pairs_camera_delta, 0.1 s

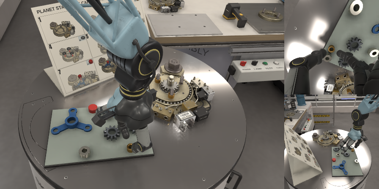R -31 122 643, -6 73 68, -57 -59 58, 28, tips 0 -26 176, 30 124 157, 0 24 178, -30 121 161. Base. Camera 584, 7 -74 -67

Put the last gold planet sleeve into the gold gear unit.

position x=-1 y=+8 z=+9 grip=+1 thumb thumb_x=+0 thumb_y=+0 thumb_z=+0 index index_x=+0 index_y=+0 index_z=+0 middle middle_x=+0 middle_y=+0 middle_z=+0 ring ring_x=+0 ring_y=+4 ring_z=-4 | base forward=+0 left=+0 turn_left=+0.0
